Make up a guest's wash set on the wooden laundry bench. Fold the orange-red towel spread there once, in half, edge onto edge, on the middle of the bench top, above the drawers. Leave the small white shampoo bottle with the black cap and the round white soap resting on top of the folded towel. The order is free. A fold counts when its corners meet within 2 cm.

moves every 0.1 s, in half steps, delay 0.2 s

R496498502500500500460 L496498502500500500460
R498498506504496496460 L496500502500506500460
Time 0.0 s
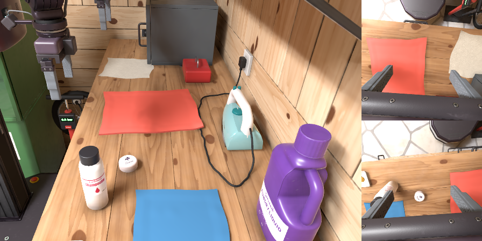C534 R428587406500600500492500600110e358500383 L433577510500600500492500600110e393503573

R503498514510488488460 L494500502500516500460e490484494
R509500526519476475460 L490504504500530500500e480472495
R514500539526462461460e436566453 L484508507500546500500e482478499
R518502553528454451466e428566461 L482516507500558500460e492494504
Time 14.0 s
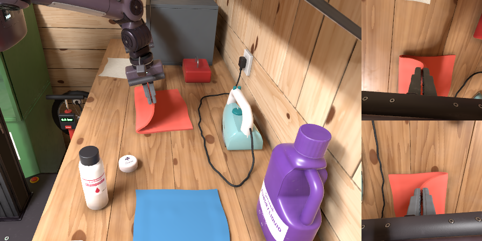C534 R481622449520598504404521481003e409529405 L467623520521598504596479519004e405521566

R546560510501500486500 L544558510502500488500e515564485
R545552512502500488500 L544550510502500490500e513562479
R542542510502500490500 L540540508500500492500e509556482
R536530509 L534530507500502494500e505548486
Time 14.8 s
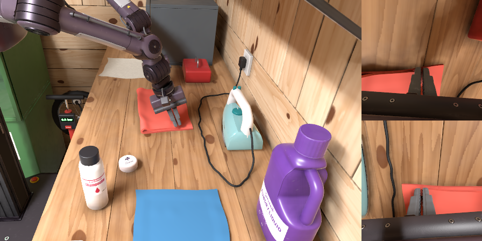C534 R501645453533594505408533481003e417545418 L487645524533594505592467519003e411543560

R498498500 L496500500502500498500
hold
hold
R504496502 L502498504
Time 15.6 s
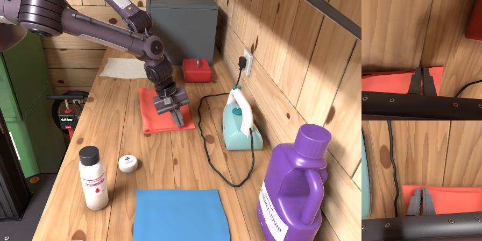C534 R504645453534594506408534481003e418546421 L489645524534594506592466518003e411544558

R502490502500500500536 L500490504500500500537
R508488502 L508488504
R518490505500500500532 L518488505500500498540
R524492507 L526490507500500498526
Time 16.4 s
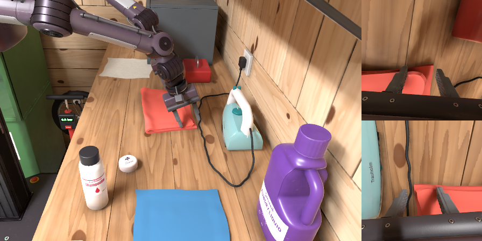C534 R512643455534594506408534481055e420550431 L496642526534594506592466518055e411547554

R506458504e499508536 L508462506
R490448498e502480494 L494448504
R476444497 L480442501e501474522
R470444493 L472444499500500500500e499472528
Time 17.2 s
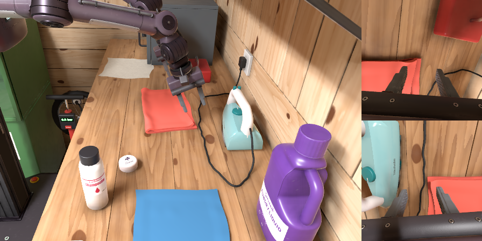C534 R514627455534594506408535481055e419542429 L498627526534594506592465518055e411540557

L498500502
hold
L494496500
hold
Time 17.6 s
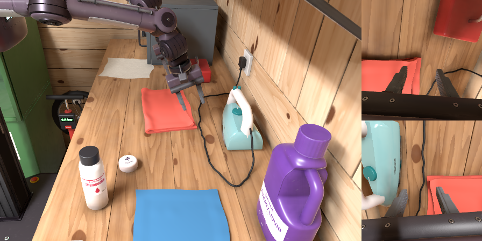C534 R514626455534594506408535481055e419542429 L498626526534594506592466518055e411540557

R492496498
R492496498 L494498500
hold
hold
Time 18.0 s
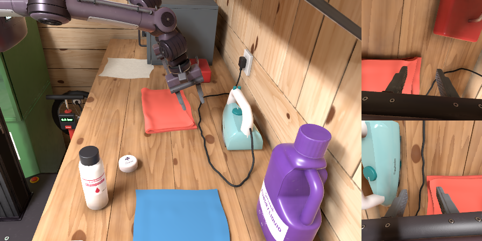C534 R513626455534594506408535481055e419541428 L498626526534594506592466518055e411539557

R486508503500500500460 L488508500500500500460
R478518505500500500460 L480518497500500500460
R472524505500500500460 L474528493500500500460
R470528503 L472532491500500500460
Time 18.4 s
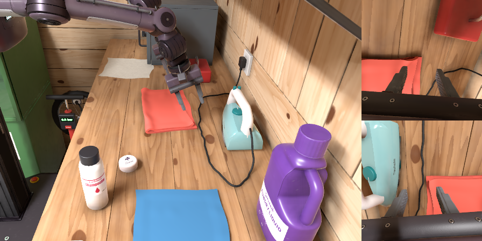C534 R513626455534594506408535481055e419541427 L497626525534594506592466518055e411539557

R468534505500500500460 L470536491498500500464
R470534505500500500471 L472536491
R472534507 L476538493500500500500
R474532505 L480536495
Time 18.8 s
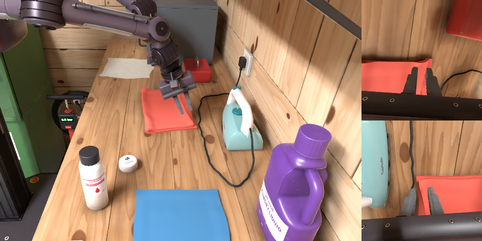C534 R507633456534594506408535481015e418543421 L492634523534594506592466518015e411542560

R480536501 L484536499
R488536498 L494532502
R502526500 L510520504
R512514502 L522508505
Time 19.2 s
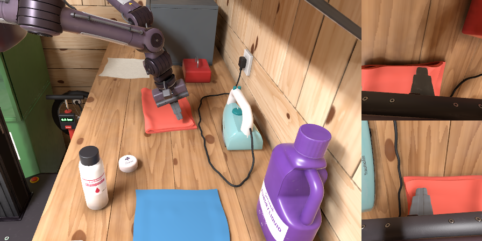C534 R502641456534594506408535481000e417546418 L488642522534594506592466518000e411546561

R522504503 L528500509
R526500503 L530498509
R530496501 L532498509
R530496501 L530498509
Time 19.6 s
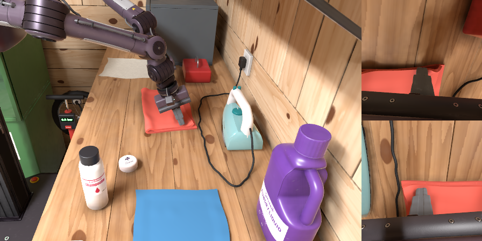C534 R505645456534594506408534481000e418550423 L492645523533594506592466518000e411550556

R528498501 L528500509
R526494501 L528496509e485542419
R520484503 L522486507e481540421
R512468502 L516468505e484528445
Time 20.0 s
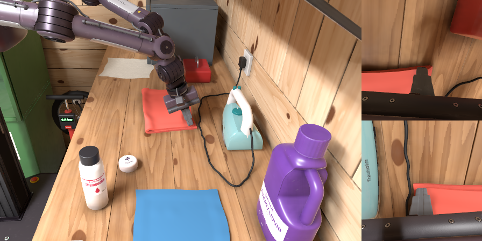C534 R513646456534594506408534481000e420554434 L501646524533594506592466518000e410555546

R496454498 L502452504e495498480
R484442497 L488442504e508470512
R480444497 L482442507e513458533
R482456499 L480452505e512462540
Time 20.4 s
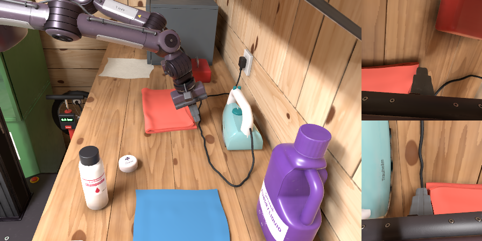C534 R518640457534594506408534481000e420555442 L506641525533594505592466518000e408559535

R486474501 L482472505e505482522
L486490507e500502500
hold
hold
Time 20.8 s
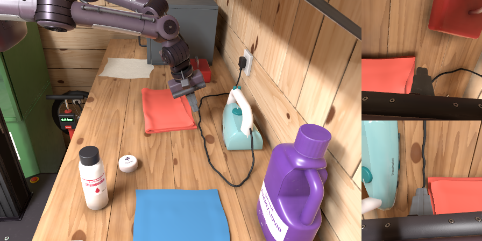C534 R516631456534594506408535481000e420547433 L504631525534594506592466518000e411550543

hold
L490498502
R492498500
hold
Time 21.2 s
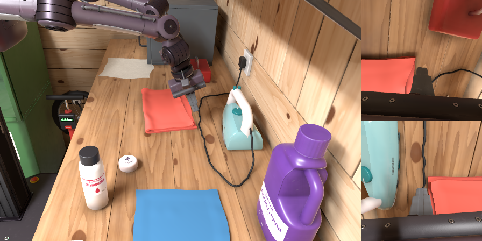C534 R516631456534594506408535481000e420547433 L504631525533594506592466518000e411550544

R492500500
hold
hold
hold
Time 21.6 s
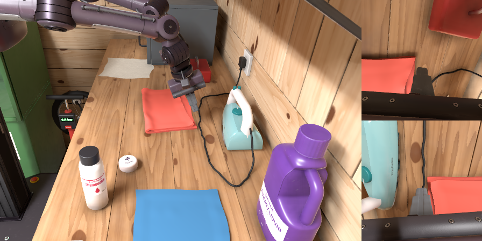C534 R515631456534594506408535481000e420547433 L504631525534594506592466518000e410550543

R480498489496496500540 L478488505498500498540
R465498475492494500540 L466474507498500496540
R450496462488492500540 L452458510496500494540
R440496452486490503540 L442452508494502494540
R432498441486488503540e479474437 L432448511494502494540
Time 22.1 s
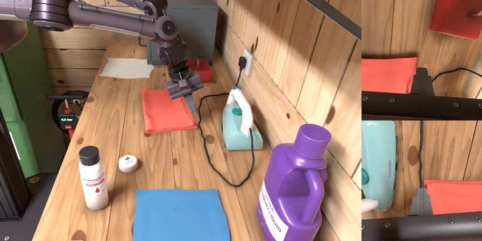C534 R512631453534594504408534478000e419545427 L502628525535594505592465519000e411546554

R421498431484486503540 L416448509492502494540
R415498423484486503540 L404450512492502492537
R413500423484486505540 L400456514492502492500
R411500424482486505500e455500430 L396464514494502494500
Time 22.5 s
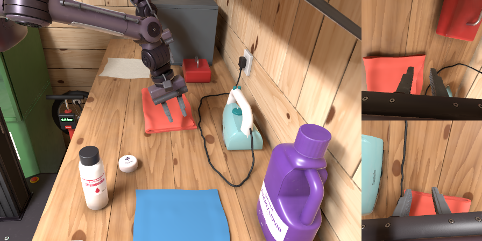C534 R498631441533594496411530466045e413538410 L487618527540592500590461519038e406539577

R415498423482486505500 L394472514494502494500
R415500423480486507500 L394478514494500494500
R415500423476482509500e450508448 L392484514494500496500
R425504429474478509500e456512458 L394488514494502496500
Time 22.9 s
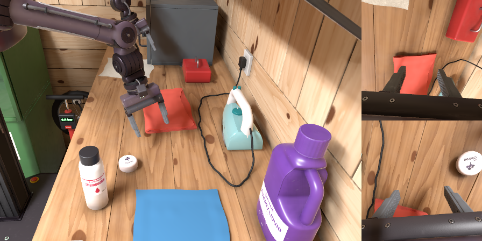C534 R479631423531594487414522453085e402536392 L465609529546589495588456520061e396537596

R443514438474478509500 L397494516
R464522453478482509500 L410496514498500500500
R485526473486490507500 L438500510498500500500e477496519
R497522486492496502500 L464500507
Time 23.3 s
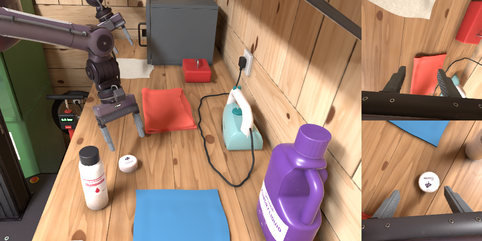C534 R464632407529592475422507438085e392537382 L442606532549587491586453521061e386537608

hold
hold
L496500500
hold
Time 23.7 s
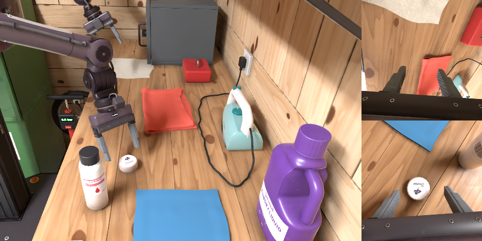C534 R462637403527591470425500433085e392539382 L433606534549586490586453522061e382537611

hold
hold
R502498502 L500500502
R504498502
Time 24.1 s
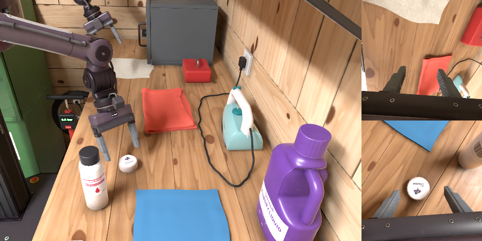C534 R462637403527591470425500434085e392539382 L433606533549587490586454522061e382537611

L500500500
R498498502
hold
hold
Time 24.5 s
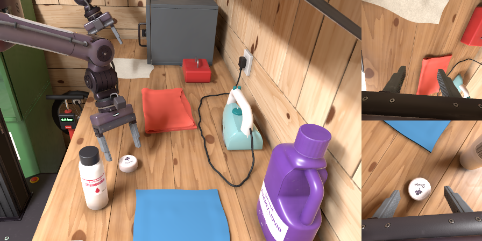C534 R463637403527591470425500434085e393539382 L433606533549587490586454521061e382537611

R498506504
R502514506500500502500
R504522504
R506528500e514528507
R506530494
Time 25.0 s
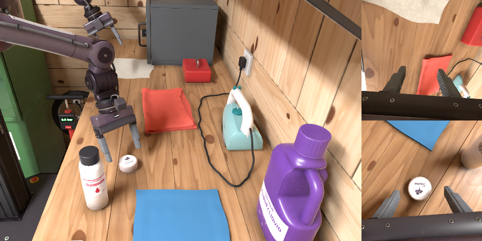C534 R463639404527591470425500434085e394539383 L433606533549587490586454521061e382537611

R506528492
R504520494
R502512496
R500504498
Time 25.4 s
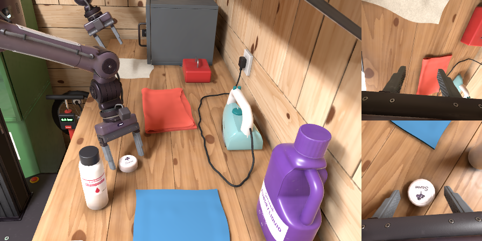C534 R465645403526592470425500434085e396544384 L433606533549587490586454522061e382537611

hold
hold
R498498502498500500460
R498498502498500500460
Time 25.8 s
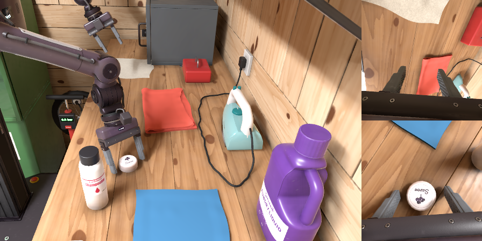C534 R466647402526592470425500434085e396545385 L433606533549587490586454522061e382537611

R498498500500500500460
hold
hold
R498498502500500498460
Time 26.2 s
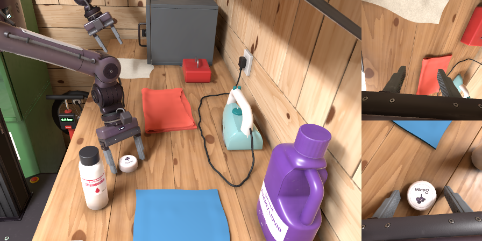C534 R466647402526591469425499434084e396545385 L433606533549587490586454522061e382537611

R498498502500500498460
R496498502500500500490
R498498500500500500490
R498498500500500500490
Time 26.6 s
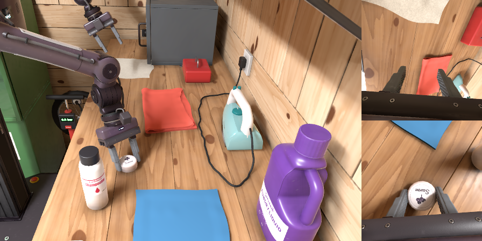C534 R466647402527591469425500434052e396545385 L433606533549587490586454522061e382537611

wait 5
R498488502
R498474504
R502458510500498500500
R511448518500496500500
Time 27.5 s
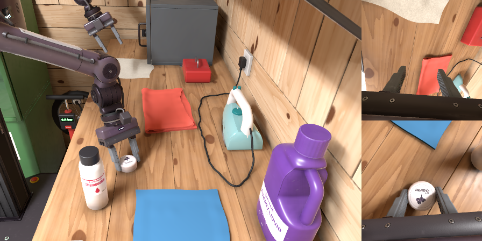C534 R466647402527591469425500434051e396544385 L433606533549587490586454522061e382537611

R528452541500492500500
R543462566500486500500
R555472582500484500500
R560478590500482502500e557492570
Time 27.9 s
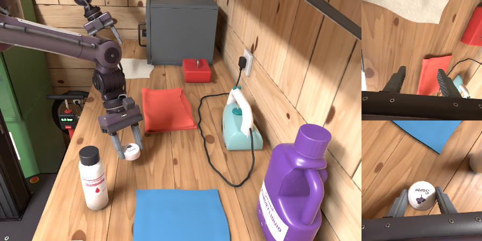C534 R469637406528592471428500431051e397541386 L433606533549587490586454521061e382537611

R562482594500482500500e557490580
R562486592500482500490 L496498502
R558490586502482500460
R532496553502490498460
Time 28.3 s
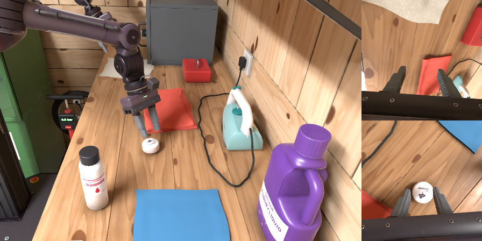C534 R482633426531592475437499422042e408539400 L434607533549587490586454522061e382537611

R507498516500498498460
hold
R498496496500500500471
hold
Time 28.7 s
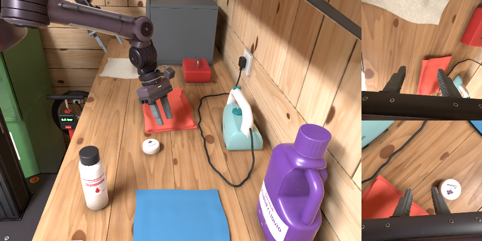C534 R490632438532592477444500417029e414540410 L433607534549587490586454522061e382537611

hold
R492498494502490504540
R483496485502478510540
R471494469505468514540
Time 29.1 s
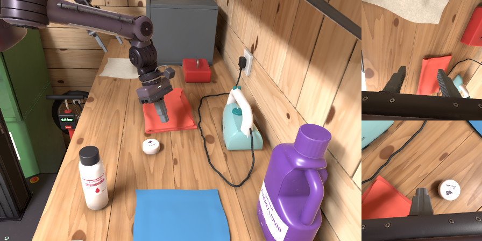C534 R490631437532592478444500417000e414540410 L433606534549587490586454522061e382537611

R460496458507458518540
R456498450509458518540
R458500452509462514540
R466512461504474510540
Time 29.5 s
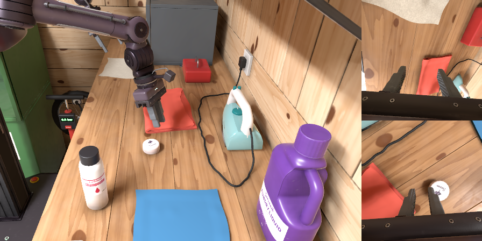C534 R485631432527595487465498406030e409538401 L433606534549587490586454522061e382537611

R479522473502484506500
R491526486
R500522494
hold
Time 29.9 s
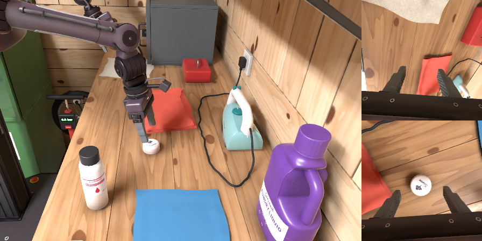C534 R478634423521598497486500401085e403538392 L433606533549587490586454522061e382537611

hold
hold
R496498500
hold
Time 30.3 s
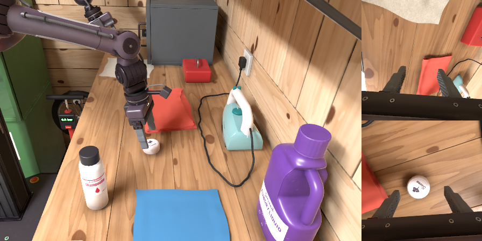C534 R479637422521598497486500401085e403539392 L433607534549587490586454522061e382537611

hold
R500506506
R500514510
R502524510
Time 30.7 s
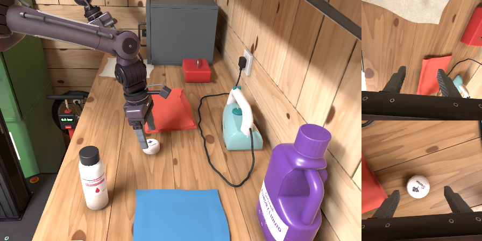C534 R479637422521598497486500401085e403539392 L433606533549587490586454522061e382537611

R502530506
R502532502
R504530500
R504522500
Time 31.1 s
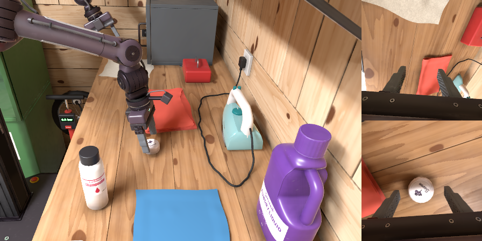C534 R480643423520598497486500401085e405542394 L433606534549587490586454522061e382537611

R500514502
R498506502
R498500500500498500500
hold
